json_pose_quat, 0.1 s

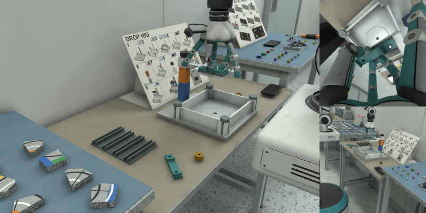R 444 -173 197, -2 2 -100, 0 -100 -2, 22, tips 0 -19 146, 100 -33 140, 12 15 146, -11 15 146, -89 -29 145. Base. Camera 36 642 471, 56 -71 -42, -79 -62 0
{"arm": {"position": [0.444, -0.173, 0.197], "rotation": [0.008, -1.000, 0.000, 0.011], "gripper": 0.022, "thumb": [0.000, -0.019, 0.146], "index": [0.100, -0.033, 0.140], "middle": [0.012, 0.015, 0.146], "ring": [-0.011, 0.015, 0.146], "little": [-0.089, -0.029, 0.145]}, "base": [0.000, 0.000, 0.000]}

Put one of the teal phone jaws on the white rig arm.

{"arm": {"position": [0.444, -0.173, 0.194], "gripper": 0.007, "thumb": [0.000, -0.012, 0.143], "index": [0.101, -0.033, 0.140], "middle": [0.012, 0.012, 0.145], "ring": [-0.011, 0.010, 0.144]}}
